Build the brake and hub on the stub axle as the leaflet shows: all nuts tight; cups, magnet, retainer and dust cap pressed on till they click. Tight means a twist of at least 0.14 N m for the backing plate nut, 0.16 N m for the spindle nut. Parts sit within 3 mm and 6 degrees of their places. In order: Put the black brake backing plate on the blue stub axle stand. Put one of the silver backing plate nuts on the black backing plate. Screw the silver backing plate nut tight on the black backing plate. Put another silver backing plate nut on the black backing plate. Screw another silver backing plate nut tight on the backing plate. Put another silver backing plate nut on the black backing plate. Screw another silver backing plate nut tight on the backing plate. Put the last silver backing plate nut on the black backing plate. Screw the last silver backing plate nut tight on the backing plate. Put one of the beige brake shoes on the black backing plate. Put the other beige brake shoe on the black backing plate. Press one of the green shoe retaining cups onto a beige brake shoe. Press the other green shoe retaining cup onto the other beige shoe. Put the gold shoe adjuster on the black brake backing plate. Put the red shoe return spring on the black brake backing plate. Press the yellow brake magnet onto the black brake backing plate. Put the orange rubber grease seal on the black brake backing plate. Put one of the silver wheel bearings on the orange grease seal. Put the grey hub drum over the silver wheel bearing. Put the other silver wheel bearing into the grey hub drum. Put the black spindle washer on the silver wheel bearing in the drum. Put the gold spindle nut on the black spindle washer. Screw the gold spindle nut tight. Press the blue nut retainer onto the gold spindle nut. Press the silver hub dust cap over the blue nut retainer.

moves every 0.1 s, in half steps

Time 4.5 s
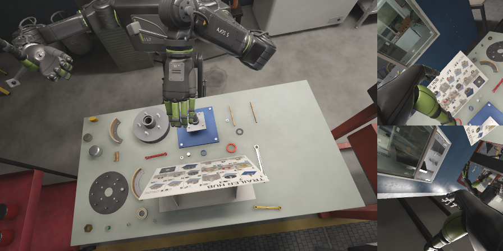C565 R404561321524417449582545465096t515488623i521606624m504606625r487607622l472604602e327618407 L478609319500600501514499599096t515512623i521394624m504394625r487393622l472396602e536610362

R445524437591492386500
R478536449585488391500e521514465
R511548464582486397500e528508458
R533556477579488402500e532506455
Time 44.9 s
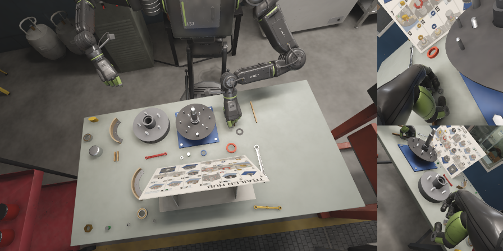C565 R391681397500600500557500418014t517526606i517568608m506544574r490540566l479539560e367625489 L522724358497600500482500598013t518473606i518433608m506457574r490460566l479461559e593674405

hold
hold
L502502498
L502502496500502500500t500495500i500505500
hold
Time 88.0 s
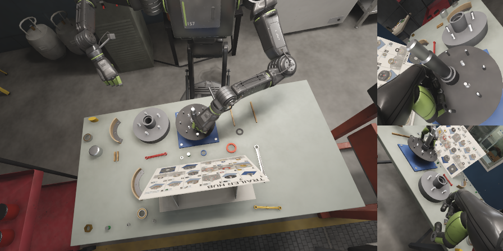C565 R391681398500600500557500418014t517526606i517568608m506544574r490540566l479539560e368624490 L491705344499600503582499557005t518467606i518438607m507457568r491460560l479460555e578667390

L504498502498398502500
L504498504498396502500
L503498506498400500500t500501501i500501501m500500506r499500505l500501504
L502498504498428500500t500497499i500502500
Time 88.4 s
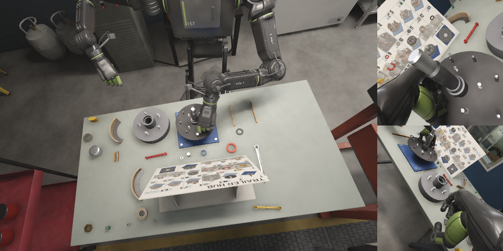C565 R391681398500600500557500418014t517526606i517568608m506544574r490540566l479539560e368624490 L491705345497600501525500597005t518468606i518438607m507457572r490460563l479461557e571675393

L502498502498466500500t500495498i501504498m500499502r500500502l500500502
L502498500500520498500t500494498i501504498m500499498r500499499l501499499
L500498500500570498500t500494498m500500497r500499498l501499498
L502498498500596500500i500503499m500500497r500499498l500499498
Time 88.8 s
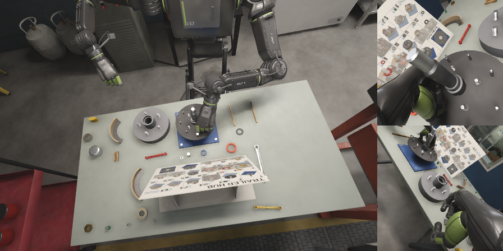C565 R391681398500600500557500418014t517526606i517568608m506544574r490540566l479539560e368624490 L491705345498600501548500588002t518465606i519441606m507456571r490459563l479460557e572674393

L500498496500604500500t500494498i500504499r500500497l500500498
L498498496500602500500t501493497i501505498m500500498l500500498
L498498498500598502500t501492496i501505498m500500498r500500498e506456473
L498498498500574502500t500496498i500502499m500500499r500499500
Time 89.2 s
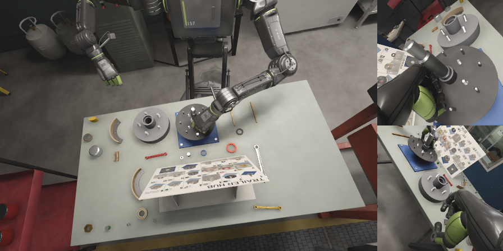C565 R391681398500600500557500418014t517526606i517568608m506544574r490540566l479539560e368624490 L491705344500600503594499535002t519466606i519441606m507456568r490459560l479460555e578666389

Lt499500500i500499500m500500501r500500501l500500501
L498498500500486502500t499502500i499497500
L502498500500442502500t499502500e504530520
L504500502500414500500
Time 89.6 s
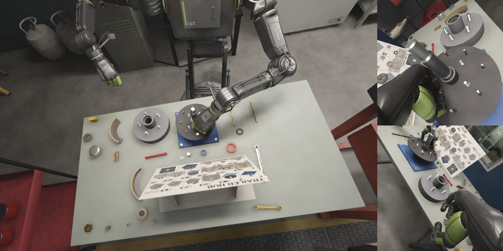C565 R391681398500600500557500418014t517526606i517568608m506544574r490540566l479539560e368624490 L491705344499600503585499553006t518468606i518439606m507456569r490459562l478460556e578667390

L504500504498400500500i500499500
L504496504498396502500
L505496506498398502500
L503498506498416500500t502498499i500501501m499500505r500501504l501501504
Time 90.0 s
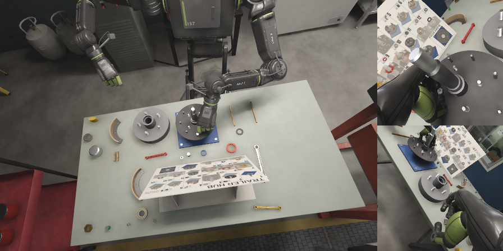C565 R391681398500600500557500418014t517526606i517568608m506544574r490540566l479539560e368624490 L491705344497600501528500596006t517468606i518438606m507456569r490459562l478460556e572675393

L502498502498454500500t501488495i501509497m500500503r500500502l501501502
L502498500498504500500t502481490i503516492m500500499r500499499l500500499
L502498500500556498500t500499500i500501500m500500502r500500502l500500501
L500498498500590498500t501494497i501505498m500500499r499500500l500499500
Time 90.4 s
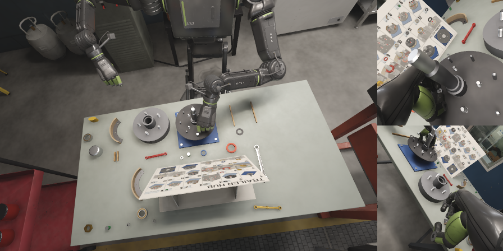C565 R391681398500600500557500418014t517526606i517568608m506544574r490540566l479539560e368624490 L491705344498600501542500591002t518466606i518441606m506457572r490459564l479461558e571675394

L498500498500604500500t501489494i502509495m500500497r500500497l500499498
L498500498500604500500t501490495i502508496m500500497r500500497l501500497
L496498500500600500500m500500497r500500497l501499498
L496498500500584502500t500493497i500505498e496464476
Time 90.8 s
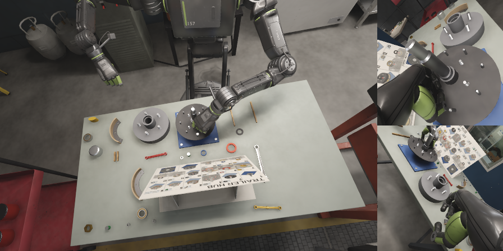C565 R391681398500600500557500418014t517526606i517568608m506544574r490540566l479539560e368624490 L491705344500600502592499539002t518466606i520442606m506457568r490459561l479460555e577667390

L496498500500546502500t500498499i500501499m500500501r500500501l500500501
L498498502500514502500t500501500i499498500
Lt500503501i500496500
hold
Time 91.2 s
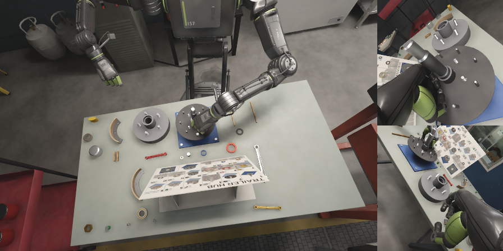C565 R391681398500600500557500418014t517526606i517568608m506544574r490540566l479539560e368624490 L490705344499600503596500528005t518468606i519439606m506457570r490459562l479460556e577664388

Lt500502499
hold
L502498502500488500500
L504498502500454500500
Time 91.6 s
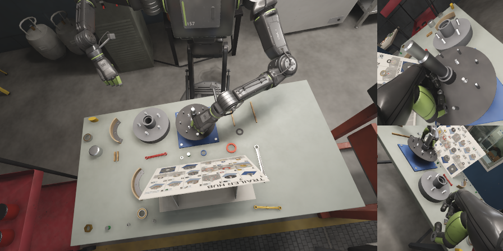C565 R391681398500600500557500418014t517526606i517568608m506544574r490540566l479539560e368624490 L490705344499600503594500535007t518469605i519438606m506457570r490459562l479460556e577664388

L506500501498420500500
L506498501498404502500
L504496502498398502500t499500501m500500501r500500501l500500501
L503498506500398502500i499499500m500500502
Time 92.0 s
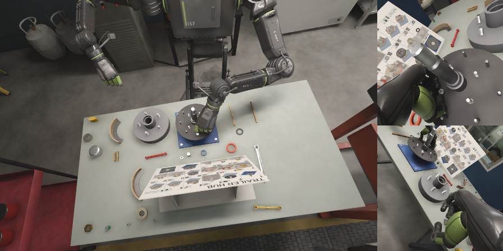C565 R391681398500600500557500418014t517526606i517568608m506544574r490540566l479539560e368624490 L491705344497600502549500587007t516469606i519438606m506457570r490459563l479460557e576670391

L503500508498408500500t501501501i499501501m500500504r500500504l500501503
L504498504498442500500t501496499i500503500m500500502r500500502l500501502
L502498502500486500500r499500500l501500500
L502500500500542498500t500497501i500502501m500500501r500500501l500500501
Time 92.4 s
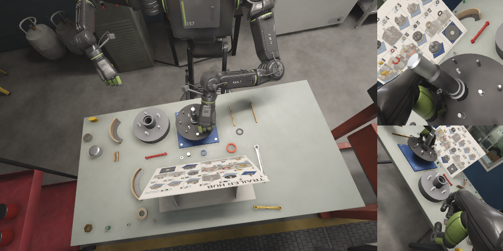C565 R391681398500600500557500418014t517526606i517568608m506544574r490540566l479539560e368624490 L491705344497600501522500597003t518466605i519441607m506457573r490460564l479461558e569674393

L500500498500584498500t501495498i501505498m500499500r500500499l501500500
L500500498500602498500t500496498i500504498m500500498l500500499
L500498498500604500500t500494497i500505498m500500497r500500497l501500497
L498498500500600500500t500493497i501505498m500500497r500500497e518452476
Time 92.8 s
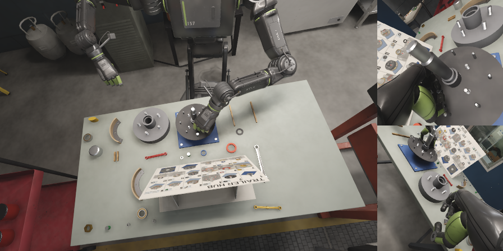C565 R391681398500600500557500418014t517526606i517568608m506544574r490540566l479539560e368624490 L491705344499600502582499558002t518466606i518442607m507457571r490460563l479461557e578667391

L496496500500592502500t500494498i501504499m500500498
L498496500500558502500t500498499i500501499m500500501r500500501l500500501
L498496500500518502500t500501500i499499500
L500498500500468502500t500504501i499496500r500500502e501522512
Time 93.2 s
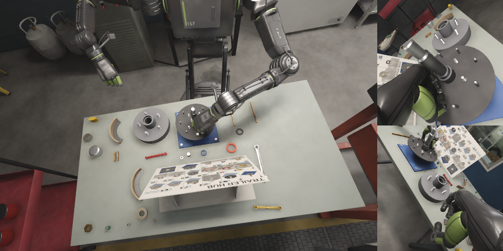C565 R391681398500600500557500418014t517526606i517568608m506544574r490540566l479539560e368624490 L490705344499600503595500531003t518467606i518442607m507457571r490460563l479461557e578662387

L502498502500428500500
L504500504500406500500t500502500e496538522
L504498502498398502500t500500499
L504498504498398502500i500499500m500500501r500500501l500500501
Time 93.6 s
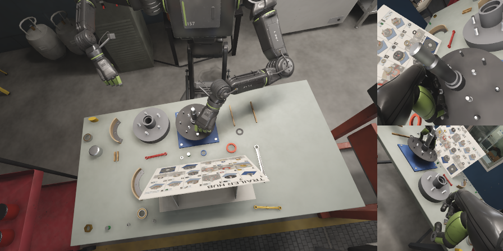C565 R391681398500600500557500418014t517526606i517568608m506544574r490540566l479539560e368624490 L491705344497600502554500584007t517469606i518439607m507456571r490460564l479461558e577670392

L505498508498400500500t501501500i500502501m500500503r500500502l500500502
L506498503498430500500t500496499i500503500m500500502r500500501l500500501
L502498502498472500500t500495499i500504499m499500500r500500499l500500499
L502500500500526498500t500499500i500501500m500500501r500500501l500500501
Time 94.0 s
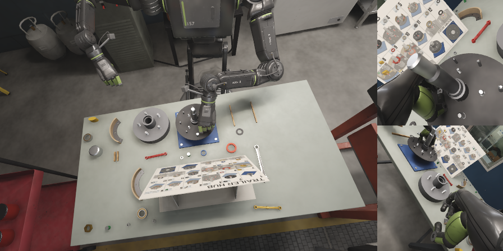C565 R391681398500600500557500418014t517526606i517568608m506544574r490540566l479539560e368624490 L491705344497600500520500598003t518466605i518441607m506457573r490460565l478461558e569675393

L500500500500574498500t501497499i501504499m499500500r499500500l501500500
L500498498500596500500t501492496i502508496m500500497r500499498l501499498
L498498500502602500500t501489495i502511495r500500497
L496498500500602500500t500491496i501508496m500500497r500500497l501500497e522452478
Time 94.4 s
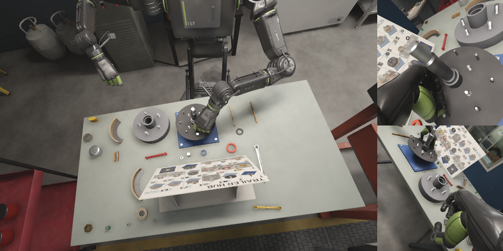C565 R391681398500600500557500418014t517526606i517568608m506544574r490540566l479539560e368624490 L491705344499600503578499563002t517466606i519442607m506457570r490459563l479460557e577669391

L496498500500598502500t501493497i501506497m500500497r500500498l500500498
L498496500500570502500t501497498i501503498m500500499r500500499l500500499
Lt500500499i500499500m500500501r500500501l500500501
L498498502500482502500t500503500i500497500m500500502
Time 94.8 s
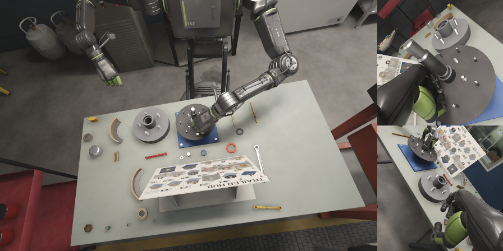C565 R391681397500600500557500418014t517526606i517568608m506544574r490540566l479539560e368624490 L491705344500600503595499530003t518467606i519442607m506457570r490460562l479460556e577663388

L500498502500438502500t500504501i500496500e506530520
L504498504500412502500t500503500i500497500
L504498504498400502500
L504498504498398500500t500500499i500498500m500500501r500500501l500500501
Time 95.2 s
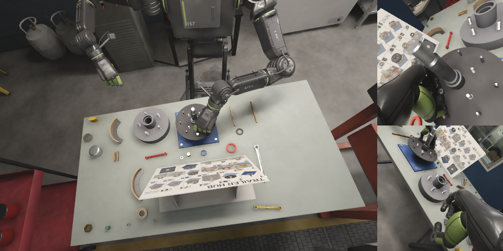C565 R391681398500600500557500418014t517526606i517568608m506544574r490540566l479539560e368624490 L491705343498600502559500581007t516469606i519438607m506457570r490460563l479460557e577669392

L503498508498398500500t501501500i499499500
L505500508498418500500t502497499i499503499m500500503r500500503l500501502
L504498502498458500500m500500501r500500501l500500501
L502500500500510500500t500496499i500504499r500500499l501500500
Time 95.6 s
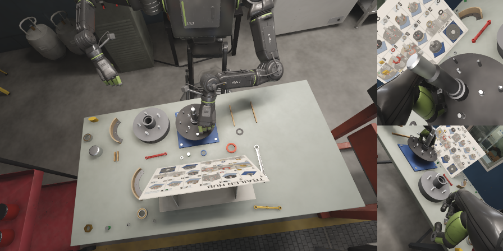C565 R391681398500600500557500418014t517526606i517568608m506544574r490540566l479539560e368624490 L491705344497600500518500598003t518467605i518441606m506457572r490460565l478461558e568675393

L500500500500560498500t500498502i500500502m500500502r500500501l500500501
L500498500500592498500t500497500i500501500m500500501r500500501
L500498498502604500500i500502499m500500499r500500499l500500499
L498498498502604500500t500495497i501505498m500500497r500500497l501500497
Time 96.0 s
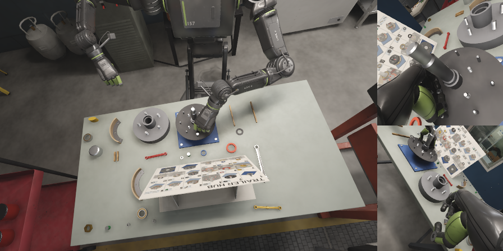C565 R391681398500600500557500418014t517526606i517568608m506544574r490540566l479539560e368624490 L491705344499600503575499567003t519467606i518441607m506457572r490460564l479461558e577669391

L498498498500598502500t499494497i501505498m500500497e510456475
L498496498500580504500t500496498i501503499m500500499r500500499l500500499
L500496498498542502500t500499500i500500499m500500501r500500502l500500501
Lt499502500i499497500m500500502
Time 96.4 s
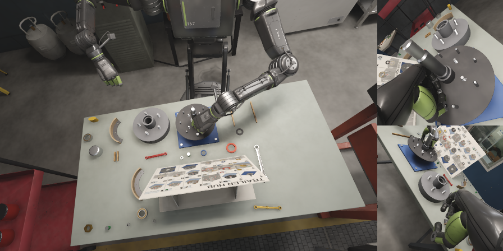C565 R391681398500600500557500418014t517526606i517568608m506544574r490540566l479539560e368625490 L490705344500600502596500528003t520467607i519442606m506457571r490460564l479461557e578663388

Lt499503500i499496500l500500502
Lt499502500
hold
hold
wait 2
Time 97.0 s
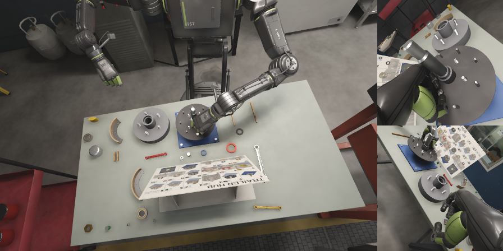C565 R391681398500600500557500418014t517526606i517568608m506544574r490540566l479539560e368625490 L490705344499600502596500528008t519470607i518438607m506457572r490460565l478461559e578663388

L500498504t499500500
hold
hold
L504498502500462500500e503522514
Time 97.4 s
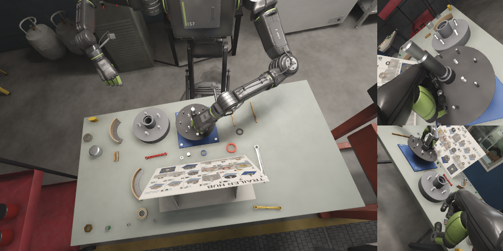C565 R391681398500600500557500418014t517526606i517568608m506544574r490540566l479539560e368625490 L490705344500600502595500531008t518470607i518438607m506457572r490460565l478461559e578663388

L506498501500422500500
L506500503500402502500e494540525
L506498503498398502500
L504498504498398502500m500500501
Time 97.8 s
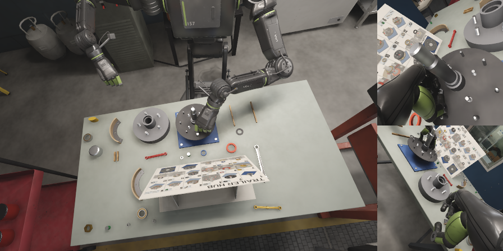C565 R391681398500600500557500418014t517526606i517568608m506544574r490540566l479539560e368624490 L491705344497600502553500585006t517468606i518438607m506457572r490460565l479461559e576671392

L505500506498402500500i500503501m500500502r500500501l500500501
L504498504498434500500t500496498i500503499m500500501
Lt500494498i501504499m500499499r500500499l501500499
L502498500500530498500t500493498i501504498m500500498r500499498l501499498
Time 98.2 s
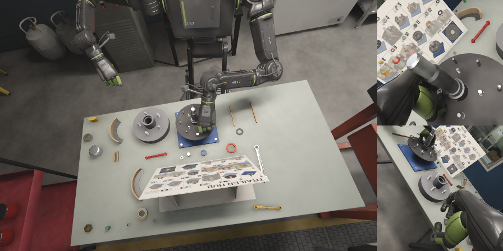C565 R391681398500600500557500418014t517526606i517568608m506544574r490540566l479539560e368624490 L491705345497600501520500598003t518466605i518440607m506457573r490460565l479461559e568676393

L502500498500576498500m500500497r500500497
L502500498500598498500t501494498i501505498m500500497r500500497l500500498
L500500498500604500500t500493497r499500497l500500498
L498498498500602500500t500493497i501506498m500499498l500500498
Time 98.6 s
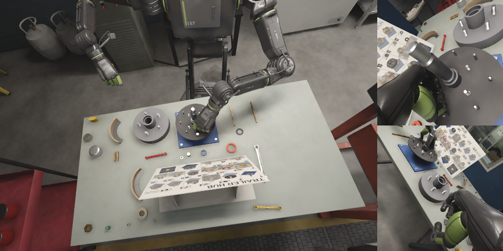C565 R391681398500600500557500418014t517526606i517568608m506544574r490540566l479539560e368624490 L491705345499600502579499561002t519465606i519441607m506457569r490460561l479460556e577669392

L498498500500596502500m500500498e503454472
L498498498500566502500t500497499i500502499m500500499
Lt500500499i500499500m500501501r501500501l500500501
L500500500500478502500t499502501i499496500e501516510
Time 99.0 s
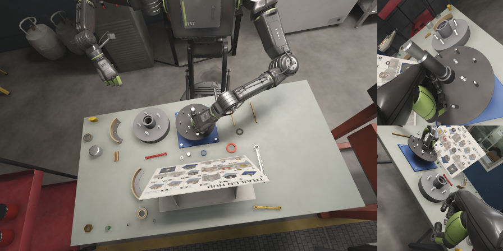C565 R391681398500600500557500418014t517526606i517568608m506544574r490540566l479539560e368624490 L490705344500600503595500530003t520467606i519442607m506457569r490460561l478460556e578663388

L502500500500434502500i500496500m500500501e504536524
L504500502500408500500t499502500
L504500504498398500500
L504498504498398502500t500501499
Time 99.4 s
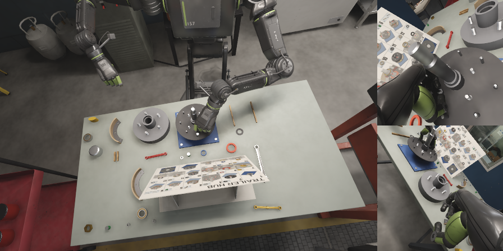C565 R391681398500600500557500418014t517526606i517568608m506544574r490540566l479539560e368624490 L491705344498600502557499582006t518468606i519438607m506457569r491460562l478460556e577670392

L505498506498400502500t500501500i499500501m500500503r499500502l500501502
L504498504498422500500t499497499i499501500m500500505r499500504l501501503
L502498504498460500500t500495498i500503499m500500502r499500502l501500502
L502498500500514500500t500494498i500504498m500500499r500499500l500500499
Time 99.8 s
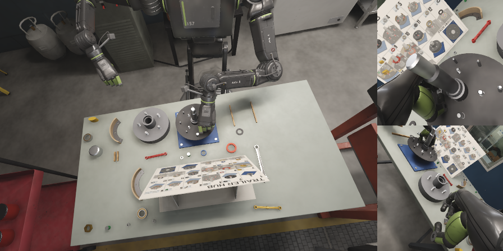C565 R391681398500600500557500418014t517526606i517568608m506544574r490540566l479539560e368624490 L491705345497600501518500598003t518466605i518440606m506457573r490460565l479461559e568676393

L500498500500566498500t500499501i500500501m500500501r500500501l500500501
L502498498500594498500t500494498i501505498m500500501r501500500l500500499
L502500498500602500500t501488494i502511495m500500498r500500497l500499498
L500498498500602500500t501485492i503513493r500500497l501500497
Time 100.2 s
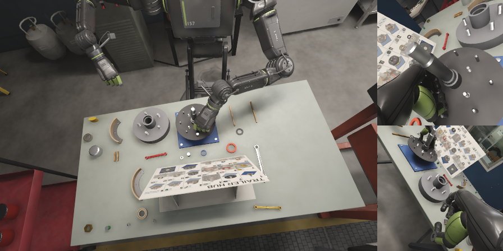C565 R391681398500600500557500418014t517526606i517568608m506544574r490540566l479539560e368624490 L490705345499600503576499565001t520465605i519441606m506457571r490459563l478460557e577670392

L498498498500600500500m500500497r500500497l501499498e508454473
L501496494500578502500t499493497i500506497m500500499r500500499
Lt498504501i497495502m500500502r500500501l499500501
L506496497498492502500t497510503i497493502r500500502l500500502
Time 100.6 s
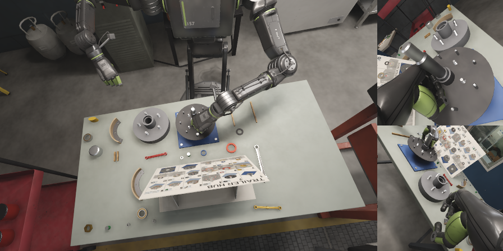C565 R391681398500600500557500418014t517526606i517568608m506544574r490540566l479539560e368624490 L489705345500600503596500529000t523459603i520444605m506457571r490460562l478460556e577664388

L508498497498446502500t497510504i498492502l500501501e506530520
L510500497500416500500e498544526
L510502497500402500500t497504501i499498500
L506498499498398502500t498502500
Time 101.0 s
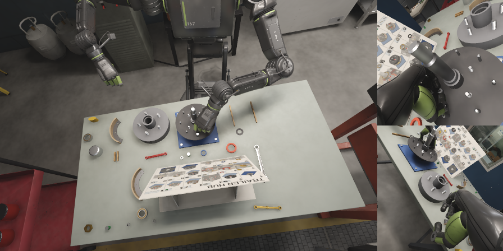C565 R391681397500600500557500418014t517526606i517568608m506544574r490540566l479539560e368625490 L491705344498600503562499579005t520467605i518438607m506457572r490460563l478461557e577671392

L503498506498398502500
L503498506498414500500t498500500i500499501m500500502r500500503l500500503
L502498504498450500500t499492497i501506498m500500501r500500501l500500501
L502498502498496500500t501483492i503514493m500499498r500500498l500499499
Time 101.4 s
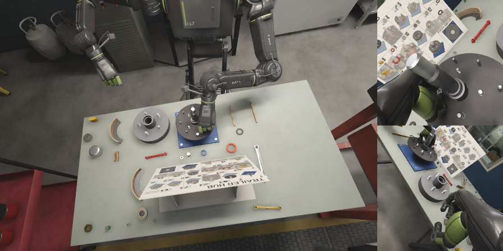C565 R391681398500600500557500418014t517526606i517568608m506544574r490540566l479539560e368624490 L491705345497600500518500598003t518466605i519440606m507457573r490460565l478461558e568677394

L502498500500552498500t500499501i500500501m500499501r500500501l501500501
L500500498502590498500t500493497i500506498m499500500r499500500l501500500
L498500498500602500500t501486493i501512494m500500497r499499498l500500498
L498500500500602500500t501485491i502513492m500500497r500500497l500500497
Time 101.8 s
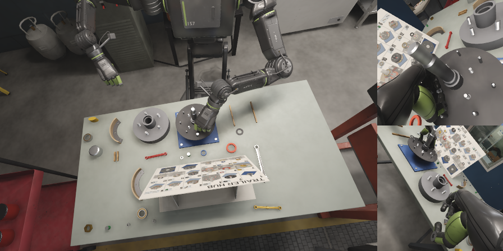C565 R391681398500600500557500418014t517526606i517568608m506544574r490540566l479539560e368624490 L491705344499600502572500569002t519466606i518441607m506456570r490459563l479460557e576671392

L496500500500600500500t500486492i502511493m500500497r500500497l501500498e514452475
L498498498500586502500t500491496i502507496l501500499
L498496498500550502500t500498499i501502499m500500501r500500501l500500501
L498498498500516502500t499502500i500498500
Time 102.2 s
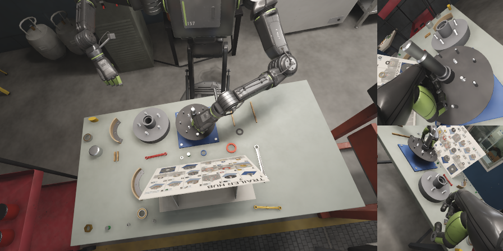C565 R391681398500600500557500418014t517526606i517568608m506544574r490540566l479539560e368624490 L490705344500600503596500527002t521466606i519442606m506456570r490460562l479461556e577664388

Lt499503500i499496501
hold
Lt499501500
hold
